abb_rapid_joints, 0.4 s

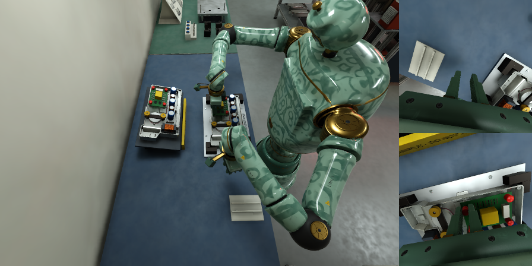R joints 96 21 -92 104 -126 107 49, 439 -47 104, 0 0 -100, 0 -100 0, 14. L joints 81 62 -69 124 130 -124 -61, 404 270 134, 0 0 -100, 26 -96 0, 22. Torso joints 307. Base. Camera 504 557 819, 1 -55 -84, -100 0 -1
T_ROB_R: MoveAbsJ [96.2,21.5,-91.9,104.0,-126.2,106.6,48.7], vmax, fine, tool0;
T_ROB_R: g_MoveTo 13.5;
T_ROB_L: MoveAbsJ [81.4,61.8,-68.7,124.4,130.0,-124.0,-60.5], vmax, fine, tool0;
T_ROB_L: g_MoveTo 21.8;
Set_torso [307.3];
Set_base [0.0,0.0,0.0];

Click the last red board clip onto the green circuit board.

T_ROB_R: MoveAbsJ [95.1,21.3,-92.5,103.8,-127.0,105.6,49.2], vmax, fine, tool0;
T_ROB_R: g_MoveTo 6.9;
Set_base [0.1,0.0,0.0];
